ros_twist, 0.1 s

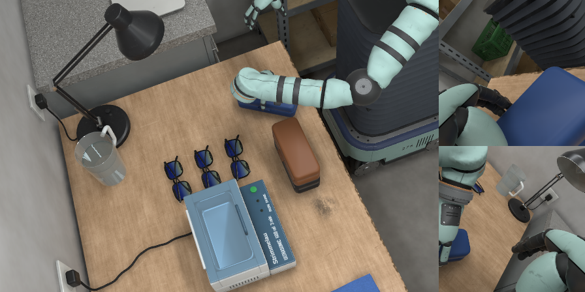R 465 44 225, 0 0 -100, 100 0 0, 81, tips 13 -10 103, 18 89 104, 3 89 105. L 519 155 49, 0 0 -100, 59 81 0, 77, tips 13 10 103, 18 -79 105, 3 -78 105. Camera 728 1006 1359, -1 -49 -87, -94 30 -16

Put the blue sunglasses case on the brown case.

right_twist: {linear: {x: 0.000, y: 0.000, z: 0.000}, angular: {x: 0.00, y: 0.00, z: 0.00}}
right_gripper: {position: 0.081}
right_thumb: {thumb_x: 0.000, thumb_y: 0.000, thumb_z: 0.000}
right_index: {index_x: 0.000, index_y: 0.000, index_z: 0.000}
right_middle: {middle_x: 0.000, middle_y: 0.000, middle_z: 0.000}
left_twist: {linear: {x: 0.000, y: 0.000, z: 0.000}, angular: {x: 0.00, y: 0.00, z: 0.00}}
left_gripper: {position: 0.049}
left_thumb: {thumb_x: 0.006, thumb_y: -0.149, thumb_z: 0.013}
left_index: {index_x: -0.005, index_y: 0.078, index_z: 0.005}
left_middle: {middle_x: -0.004, middle_y: 0.038, middle_z: 0.000}
